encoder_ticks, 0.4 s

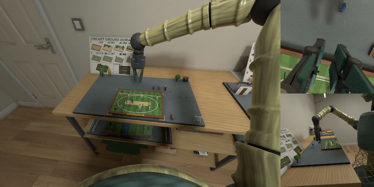R joints 132 25 47 100 -53 -66 67, 740 -73 102, -1 1 -100, -25 -97 -1, 19. Torso joints 506. Base. Head -7 42. Camera 133 -11 511, 74 -9 -67, -12 -99 0
3547,2329,2586,3186,1446,1297,2809,19,506,0,0,2048,1968,2526

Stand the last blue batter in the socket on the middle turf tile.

3490,2310,2583,3047,1446,1261,2720,19,506,0,0,2048,1969,2526
